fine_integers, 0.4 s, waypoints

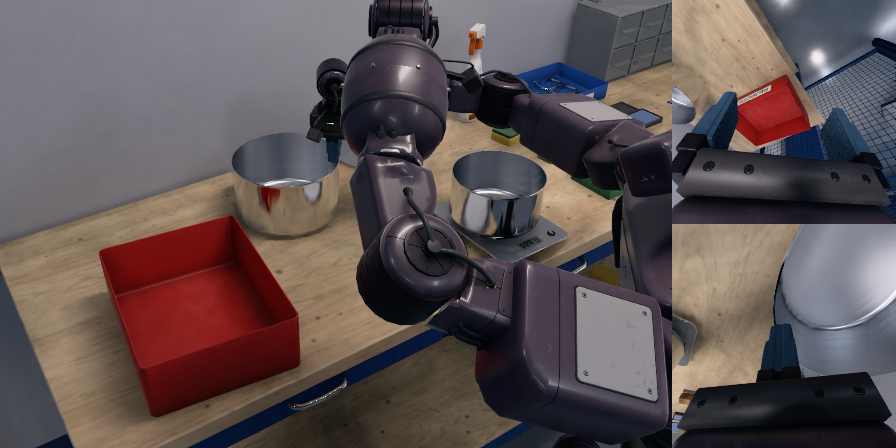R 716 -465 164, 0 0 -100, 100 0 0, 0. L 532 -30 446, 0 0 -100, 0 100 0, 94. Camera 425 855 930, 17 -80 -58, -98 -21 -1
71554,-46472,16411,-22204,-22154,-20,0,53241,-3038,44602,-5,31409,15,9400

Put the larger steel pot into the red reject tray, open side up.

71563,-46462,16459,-22205,-22161,-33,4460,53203,-3026,44642,-3,31405,16,9400
